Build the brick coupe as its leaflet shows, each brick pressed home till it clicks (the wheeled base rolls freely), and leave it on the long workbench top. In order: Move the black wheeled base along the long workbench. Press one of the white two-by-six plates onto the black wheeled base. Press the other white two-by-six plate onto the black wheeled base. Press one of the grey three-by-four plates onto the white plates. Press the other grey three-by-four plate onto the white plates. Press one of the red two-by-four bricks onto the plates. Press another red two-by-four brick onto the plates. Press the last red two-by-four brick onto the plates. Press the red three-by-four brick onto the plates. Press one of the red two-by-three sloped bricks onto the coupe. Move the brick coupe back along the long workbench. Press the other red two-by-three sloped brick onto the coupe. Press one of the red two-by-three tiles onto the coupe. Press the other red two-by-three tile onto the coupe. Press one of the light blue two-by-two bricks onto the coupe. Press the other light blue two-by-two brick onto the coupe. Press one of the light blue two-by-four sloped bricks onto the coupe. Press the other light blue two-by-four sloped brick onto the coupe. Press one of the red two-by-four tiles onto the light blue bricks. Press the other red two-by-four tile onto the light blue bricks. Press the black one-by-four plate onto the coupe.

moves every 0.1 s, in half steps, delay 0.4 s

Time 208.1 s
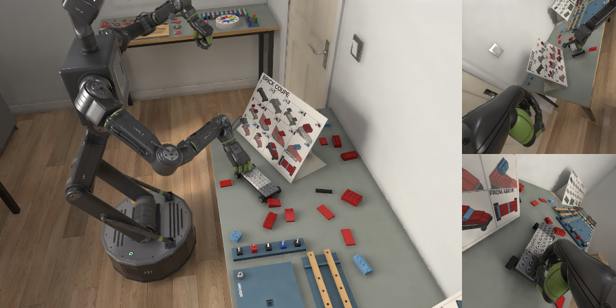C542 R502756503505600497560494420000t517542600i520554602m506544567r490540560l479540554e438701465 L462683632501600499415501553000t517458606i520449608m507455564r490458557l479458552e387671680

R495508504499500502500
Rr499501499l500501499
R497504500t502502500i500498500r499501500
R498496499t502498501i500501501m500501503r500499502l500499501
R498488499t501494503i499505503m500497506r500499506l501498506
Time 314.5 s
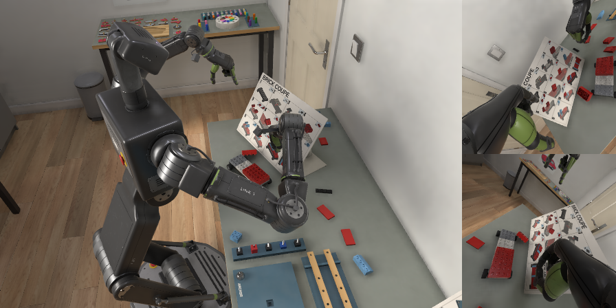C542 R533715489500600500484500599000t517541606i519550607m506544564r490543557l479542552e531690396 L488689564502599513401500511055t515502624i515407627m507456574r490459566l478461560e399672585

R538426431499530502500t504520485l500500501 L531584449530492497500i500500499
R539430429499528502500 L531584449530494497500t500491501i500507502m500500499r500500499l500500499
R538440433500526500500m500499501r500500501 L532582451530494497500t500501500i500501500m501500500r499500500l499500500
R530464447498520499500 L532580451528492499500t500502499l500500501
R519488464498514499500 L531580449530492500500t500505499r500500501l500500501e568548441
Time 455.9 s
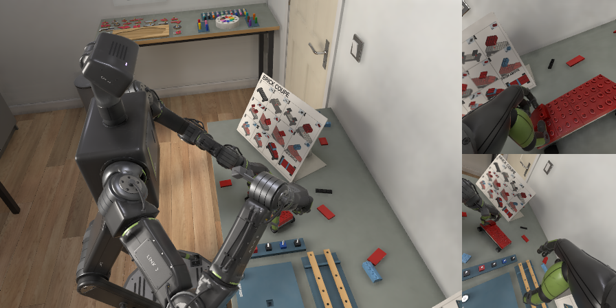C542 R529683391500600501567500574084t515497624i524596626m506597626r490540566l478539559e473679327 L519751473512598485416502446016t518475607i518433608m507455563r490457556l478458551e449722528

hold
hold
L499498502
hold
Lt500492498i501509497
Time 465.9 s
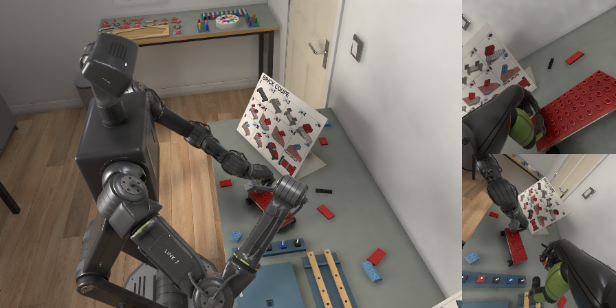C542 R533707416500600502523498597017t517523607i517567608m506544574r490540566l478539559e483693344 L521750471506600501416506446000t518463606i518443608m506456575r490460566l479461560e457720521

R506570552501466498500t500503498i501493497m500500499r500500499l500500499
R507572548501466498500t500499500i500499500m501500500r500500501l501500500
R503572540501468498500t500500499i500499500m500500501r500500501
R501568528501474498500t501509496i501493496m500500498r500500498l500500499 Lt500502501
R499558514500486500500t500503501i500501501m499500500r499500500l500500501
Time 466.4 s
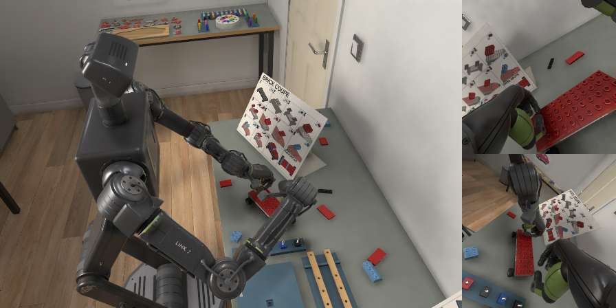C542 R535726431499600503489497599002t517534606i518558608m506544574r490540566l478539559e489699358 L521750471506600501416506446000t517463606i518443608m506456575r490460566l479461560e457720521

R499544504500496500500t500502500i500498499m500500499r500500499l500500499
R500522500t499498502i499505502m500500502r500500501l500500501
Rm500500501
Rt500499501 Lt500501501
hold
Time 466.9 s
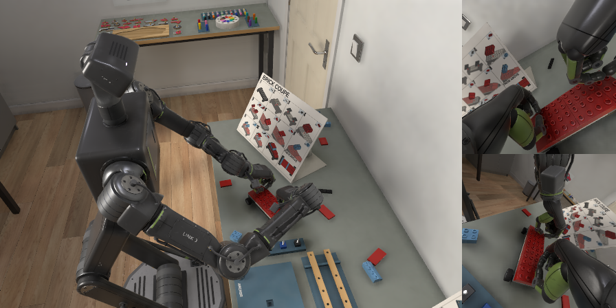C542 R536745441498600503464496593000t518539604i519553606m506543573r490540565l479539559e491704371 L521750471506600501416506446000t517463606i519444608m506456575r490460566l479461560e457720521

hold
Li499499501
hold
R499498502 Lt500500502
hold
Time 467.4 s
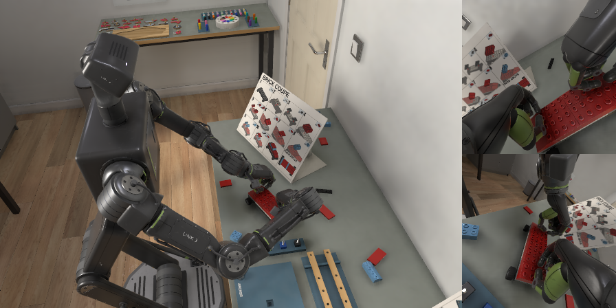C542 R536748441498600503464496593000t517537606i518557608m506543574r490540566l478539560e490705372 L521750471506600501416506446000t517463606i519444608m506456575r490460566l479461560e457720521

hold
Lt501500501
hold
hold
R497502500
R497506500
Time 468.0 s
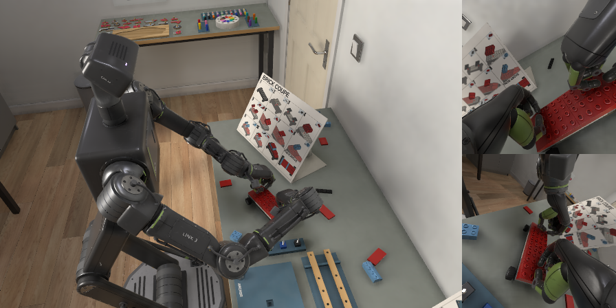C542 R536748441498600503464496593000t517537606i518557608m506543574r490540566l478539560e490705372 L521750471506600501416506446000t517462606i518443608m506456575r490460566l479461560e457720521

R497508500
R497508500
hold
hold
Lt501501500
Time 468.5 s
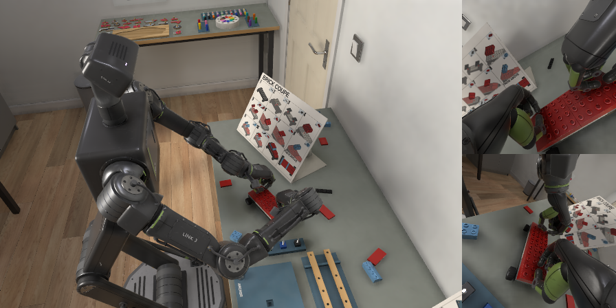C542 R536749441498600503464496593000t518537606i518557608m506543574r490540566l478539560e490705372 L521750471506600501416506446000t517462606i518443608m506456575r490460566l479461560e457720521

R498502499t500499501
R498504499
R497504500 Li499500501
R497506500
Rt500498502
Lt500500501
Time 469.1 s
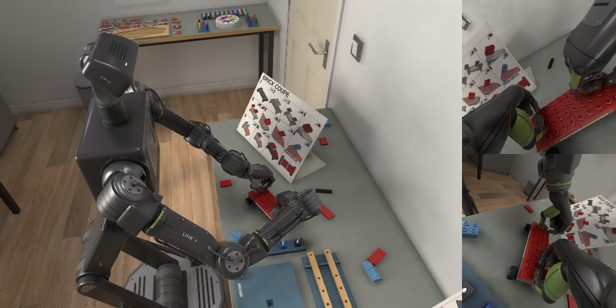C542 R536750441499600503464496593000t518538605i518557608m506543574r490540566l478539560e490705372 L521750471506600501416506446000t518463605i519443608m506456575r490460566l479461560e457720521

Rt500498503i500500501
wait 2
Rt500497503 Li499499501
Rt499497503
hold
Rt499496503
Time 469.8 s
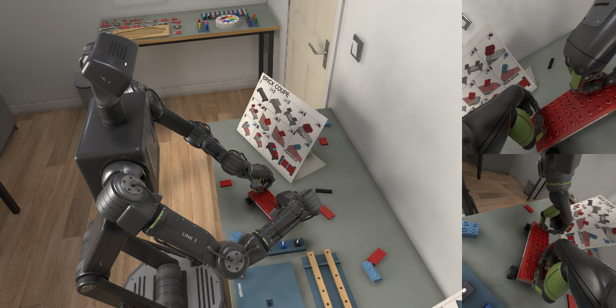C542 R536750441499600503464496593000t518538606i519557608m506543574r490540566l478539560e490705372 L521750471507600501416506446000t518463606i519444608m506456575r490460566l479461560e457720521

L497500500
L497496500
L495496504i499499501
L492496507
Rt499495504 L491498508i499500500
Ri499501500 L491498508i500501499
L493498510
L493502510
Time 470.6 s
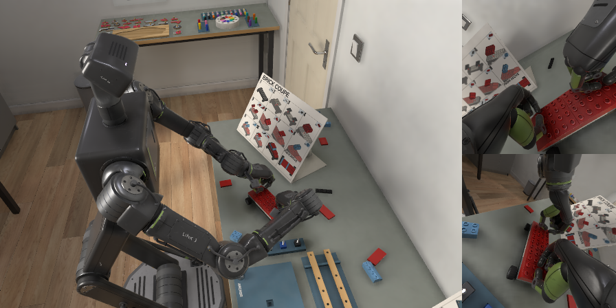C542 R536750441499600503464496593000t518538606i519557608m506543574r490540566l478539560e490705372 L520750471506600501416505446000t518463606i518443608m506456575r490460566l479461560e457720521

Rt498495504 L495506506
R498506499 L497508500
L498508499
L500510500
L500510500
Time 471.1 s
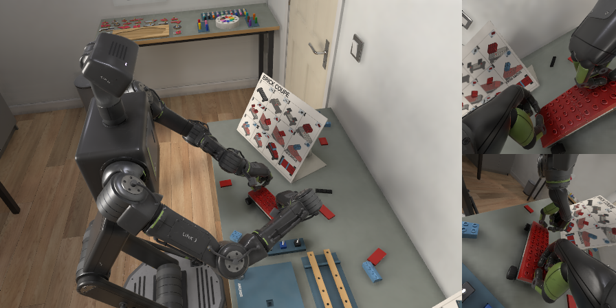C542 R536750441499600503464496593000t518537606i518557608m506543574r490540566l478539560e490705372 L518750474506600501416506446000t518463606i518443608m506456575r490460566l479461560e455721524

Rt498495503i500499500 L499512502
L499516502
R497506500t499496503 L497520500i500499502
L496524502
Rt500498503 L496526502t499502503i499498503
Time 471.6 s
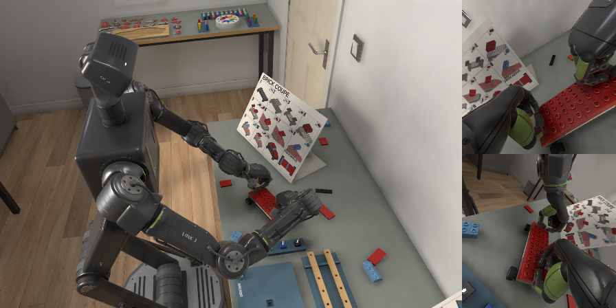C542 R536750441499600503464496593000t517537607i518558608m506543574r490540566l478539560e490705372 L518752474507600501416506446000t518462605i519444607m506456575r490460566l479461560e454721524

Rt500499502 L496530502t500502504
Rt501500502 L496534502t500503504i499497504
Rt501501501 L502500501500500500500t500504505i498496505
hold
Rt501500501 Lt500504504i499496504
